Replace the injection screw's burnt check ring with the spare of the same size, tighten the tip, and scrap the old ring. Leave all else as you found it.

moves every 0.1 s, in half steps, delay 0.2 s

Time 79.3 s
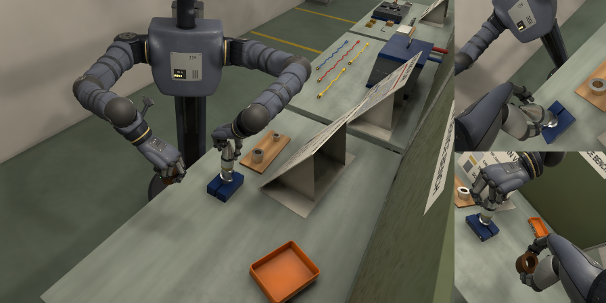C542 R465662401500600500596500471034t515521624i524571625m506569625r490543556l478542551e394636465 L506669437501600500577499436049t515486625i524421626m505422626r490459559l479460554e559619484

L498498502498388502500r500501503l500501504
L498498502498390502500l500500502e552460569
L498496502498402504500r500499502
L498496502498414504500t500499500e511442544
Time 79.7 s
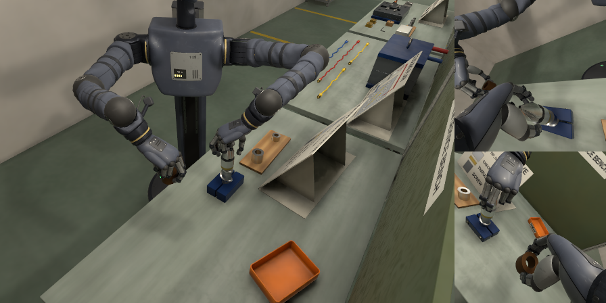C542 R464662401500600500596500471034t515521624i524571625m506569625r490543556l478542551e394636465 L506669437502600500599498514050t515486625i524421626m506421626r490461564l478461559e576615498

L498498502498422502500
L498498500498430500500
L498498500500436500500r500500501e456418517
L498498502500436500500e448422513
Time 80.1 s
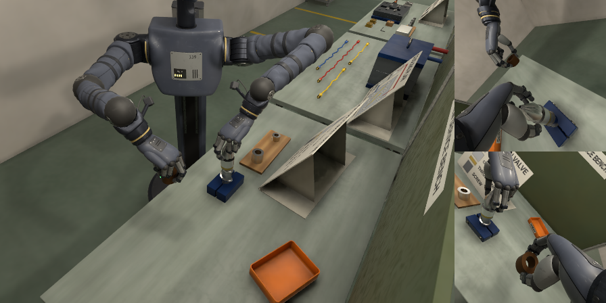C542 R464662401500600500596500471034t515521624i524571625m506569625r490543556l478542551e394636465 L506669437500600500567500574049t515485625i524421626m506421626r490460565l478461559e577598509

L500498502500436500500e458450503
L500498502500434500500e476484489
L500498500500432500500e485506478
L500500498500422500500e481518461
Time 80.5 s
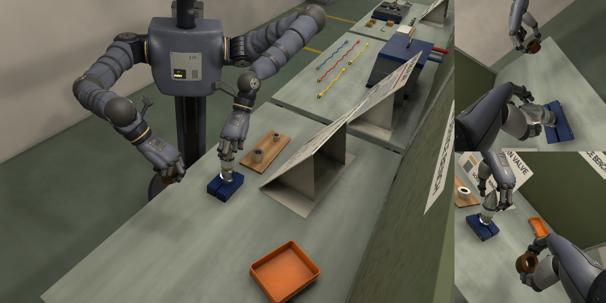C542 R464662402500600500596500471034t515521624i524571625m506569625r490543556l478542551e394636465 L506668437500600500525500597049t515485625i524421626m506421626r490460566l478461559e569588509

L498500498500404500500e470528443
L498500500500392500500
L498500502500390500500
L496500502500390500500t500495500i500506500m500505500
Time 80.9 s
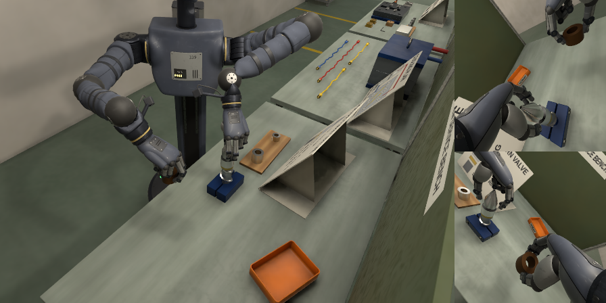C542 R465662401500600500596500471034t515521624i524571625m506569625r490543556l478542551e394636465 L506668437500600500468500595049t515485625i524421626m506421626r490460566l479461559e565591502

L498500502500388500500
L500500502502404500500t500495500i500506500m500506500e423506462
L498500502502432500500t500495500i500507500m500506500
L500500502502462500500t500495500i500507500m500506500
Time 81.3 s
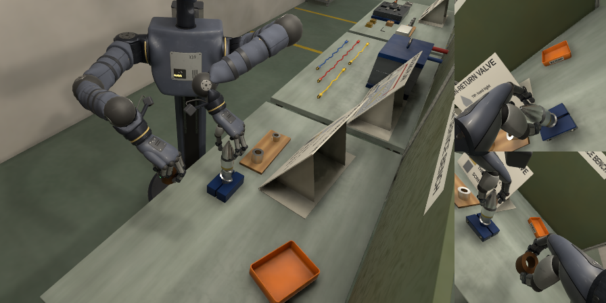C542 R464662401500600500596500471034t515521624i524571625m506569625r490543556l478542551e394636465 L506668437500600499406500535040t515481625i524426626m506426626r490460566l478461559e544591489

L500500504502484500500t500495500i500507500m500506500
Lt500498499i499503499m500501499
Lt501490497i499506498m500504498r500500499l500500499
Lt502481495i498509497m500508497r500500497l501500497
